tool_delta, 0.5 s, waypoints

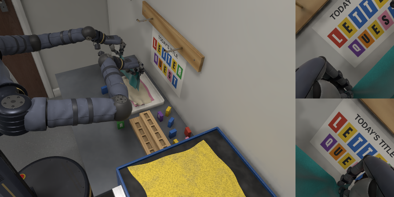R -36 802 965, 31 94 16, 73 -34 59, 3, tips 14 44 122, 22 55 126, 4 68 124, -12 58 122, -27 69 109. L -126 805 1147, 31 94 15, -90 34 -26, 0, tips 16 -37 123, 20 -50 125, 4 -47 124, -12 -47 122, -27 -88 109. Base. Camera 1011, 3 72 70, 100 -4 0

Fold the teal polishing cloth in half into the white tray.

R456550539486497500497t503513494i498485494m500500500r500500500l500498500 L522439537514497499500t502482493i499514494m501504498r500499500l500499500
